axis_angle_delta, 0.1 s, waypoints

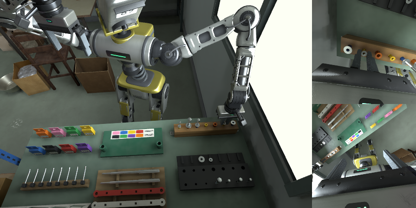R 274 -52 544, 0 0 -100, 0 -100 0, 110. L 111 526 90, 0 0 -100, 37 -93 0, 17. Base. Camera 634 390 881, -54 -24 -81, -33 94 -6

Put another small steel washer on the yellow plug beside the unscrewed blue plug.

right position: 0.0 -0.1 0.0
left position: 0.0 0.0 0.0; rotation: 0.19 0.50 -0.85 0.2; gripper: 3.2
base: 0.0 0.0 0.0
